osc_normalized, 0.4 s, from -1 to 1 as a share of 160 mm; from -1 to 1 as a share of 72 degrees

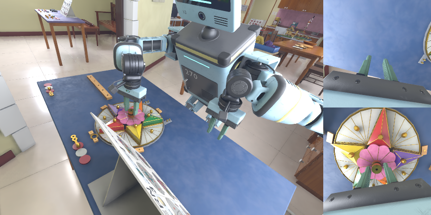R 546 1 71, 0 0 -100, 36 -93 0, 36. L 374 310 107, 0 0 -100, 10 -100 0, 34. Base. Camera 836 469 495, -58 -57 -58, -76 63 14

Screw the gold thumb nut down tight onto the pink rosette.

[-0.001, 0.000, 0.000, -0.004, -0.005, 0.021, 1.00, 0.000, 0.000, 0.000, 0.000, 0.000, 0.000, 0.39, 0.000, 0.000, 0.000]
